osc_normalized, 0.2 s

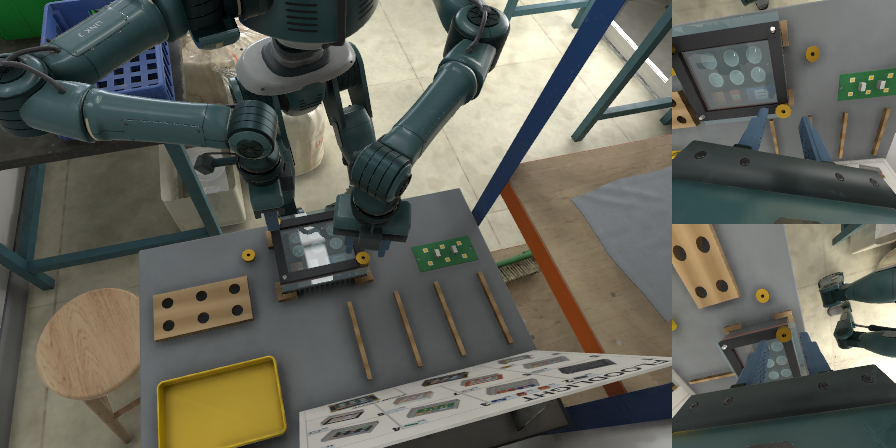R 368 -238 110, 0 0 -100, -97 25 0, 44. L 503 -120 111, 0 -1 -100, 54 84 -1, 44. Base. Camera 759 -321 738, -44 24 -86, 44 90 3

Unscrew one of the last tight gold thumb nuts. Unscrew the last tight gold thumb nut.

[0.004, -0.001, -0.003, -0.002, 0.000, -0.005, 0.20, 0.000, 0.000, 0.000, 0.000, 0.000, 0.000, 0.20, 0.000, 0.000, 0.000]
